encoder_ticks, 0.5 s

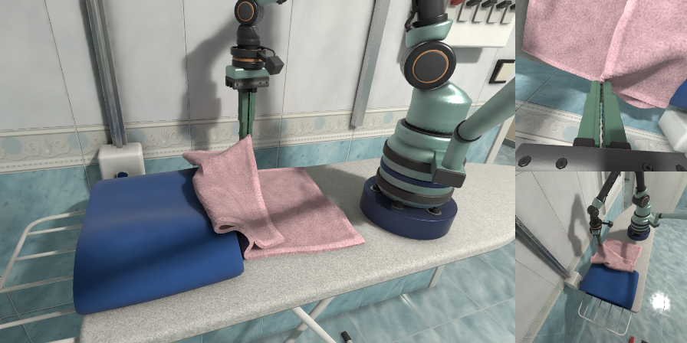R joints -8 12 121 48 41, 350 51 1007, 0 0 -100, 55 84 0, 2. Camera 69 610 1244, 36 -81 -47, -90 -43 5
1954,2179,3422,2593,2518,2

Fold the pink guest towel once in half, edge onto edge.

2064,2172,3576,2446,2538,1
